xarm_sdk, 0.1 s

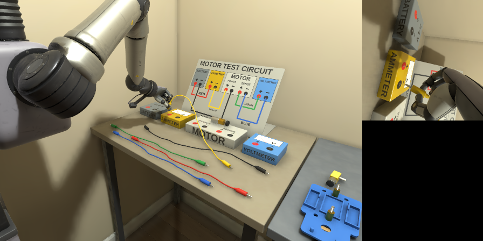R 553 0 102, 44 -56 -70, 83 55 9, 2, tips 15 27 90, 15 47 91, 6 38 53, -8 36 47. Base. Camera -87 -581 404, 71 58 -39, 64 -77 1
arm.set_servo_cartesian([553.1, -0.3, 102.4, 172.9, 45.1, 118.6])
arm.set_gripper_position(26)
arm.move_thumb(14.6, 27.5, 89.9)
arm.move_index(15.4, 47.4, 91.5)
arm.move_middle(5.5, 37.6, 53.1)
arm.move_ring(-8.4, 35.5, 46.9)
base.move(0.0, 0.0, 0.0)

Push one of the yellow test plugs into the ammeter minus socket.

arm.set_servo_cartesian([573.0, -8.4, 105.9, 177.7, 56.6, 122.8])
arm.set_gripper_position(0)
arm.move_thumb(15.1, 32.9, 87.4)
arm.move_index(16.5, 42.1, 88.6)
arm.move_middle(5.5, 37.7, 53.1)
arm.move_ring(-8.3, 35.6, 46.8)
base.move(0.0, 0.1, 0.0)
